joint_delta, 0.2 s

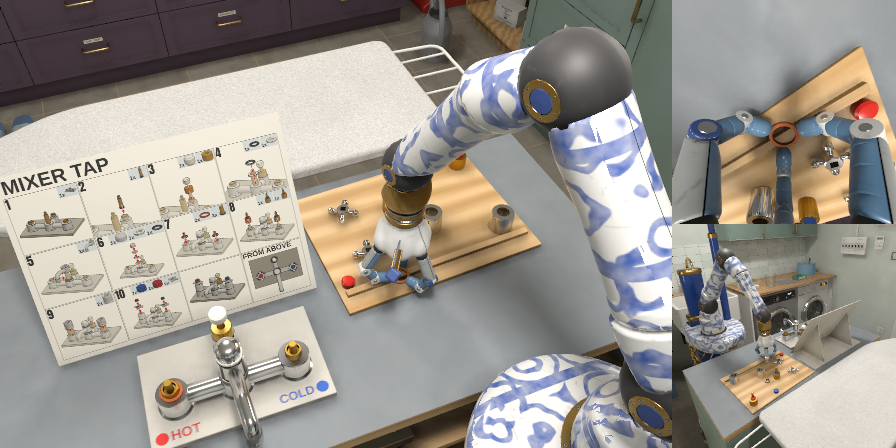R joints -19 32 -2 114 2 34 -11, 461 123 16, 0 0 -100, 90 44 0, 33, tips 0 -24 133, 22 12 132, -22 12 132. Torso joints 532. Base. Camera -121 432 853, 64 -22 -73, -35 -94 -3

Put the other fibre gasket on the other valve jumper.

R500500500500500500500493t500503500i496498500m505498500
